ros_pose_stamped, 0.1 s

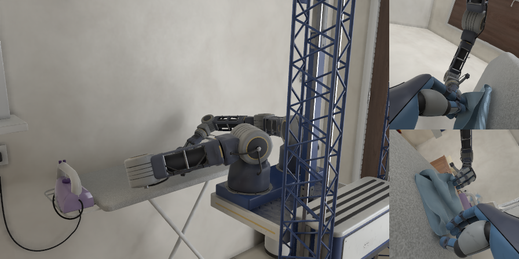R 788 -58 902, 9 44 -90, -42 83 36, 13, tips 13 27 104, 17 53 105, 4 52 105, -10 53 102. L 665 46 934, 36 -65 -67, -18 66 -73, 0, tips 11 -35 105, 19 -41 105, 4 -39 106, -10 -38 103. Camera -619 1012 1498, 76 -60 -25, -62 -79 0
right_pose: {position: {x: 0.7876, y: -0.0580, z: 0.9020}, orientation: {x: -0.201, y: 0.953, z: 0.210, w: 0.089}}
right_gripper: {position: 0.0131}
right_thumb: {thumb_x: 0.0127, thumb_y: 0.0268, thumb_z: 0.1040}
right_index: {index_x: 0.0175, index_y: 0.0526, index_z: 0.1053}
right_middle: {middle_x: 0.0037, middle_y: 0.0524, middle_z: 0.1054}
right_ring: {ring_x: -0.0103, ring_y: 0.0527, ring_z: 0.1024}
left_pose: {position: {x: 0.6651, y: 0.0461, z: 0.9338}, orientation: {x: -0.155, y: 0.901, z: -0.382, w: 0.135}}
left_gripper: {position: 0.0000}
left_thumb: {thumb_x: 0.0108, thumb_y: -0.0354, thumb_z: 0.1055}
left_index: {index_x: 0.0185, index_y: -0.0411, index_z: 0.1051}
left_middle: {middle_x: 0.0039, middle_y: -0.0393, middle_z: 0.1060}
left_ring: {ring_x: -0.0105, ring_y: -0.0381, ring_z: 0.1026}

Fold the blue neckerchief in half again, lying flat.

right_pose: {position: {x: 0.7874, y: -0.0596, z: 0.9105}, orientation: {x: -0.211, y: 0.959, z: 0.159, w: 0.106}}
right_gripper: {position: 0.0197}
right_thumb: {thumb_x: 0.0127, thumb_y: 0.0235, thumb_z: 0.1050}
right_index: {index_x: 0.0175, index_y: 0.0560, index_z: 0.1052}
right_middle: {middle_x: 0.0037, middle_y: 0.0560, middle_z: 0.1053}
right_ring: {ring_x: -0.0103, ring_y: 0.0562, ring_z: 0.1024}
left_thumb: {thumb_x: 0.0138, thumb_y: -0.0516, thumb_z: 0.1000}
left_index: {index_x: 0.0169, index_y: -0.0329, index_z: 0.1017}
left_middle: {middle_x: 0.0040, middle_y: -0.0346, middle_z: 0.1036}
left_ring: {ring_x: -0.0105, ring_y: -0.0384, ring_z: 0.1025}
